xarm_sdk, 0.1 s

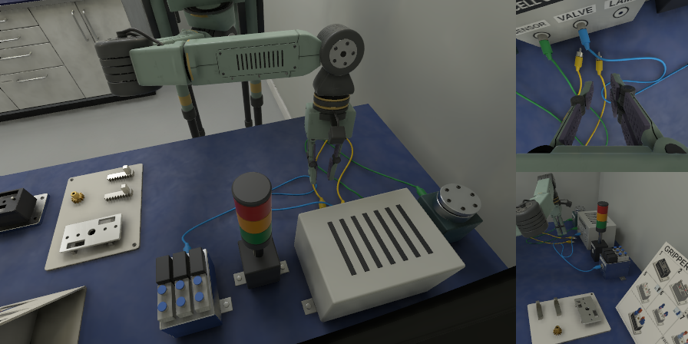R 690 156 941, 25 -7 -97, -25 -97 0, 27. Base. Camera 1018 -46 1394, -62 12 -77, 24 97 -4
arm.set_servo_cartesian([689.9, 156.5, 941.4, 180.0, -15.0, -14.7])
arm.set_gripper_position(190)
base.move(0.0, 0.0, 0.0)

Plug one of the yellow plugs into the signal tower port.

arm.set_servo_cartesian([688.2, 162.8, 933.6, 180.3, -14.7, -14.9])
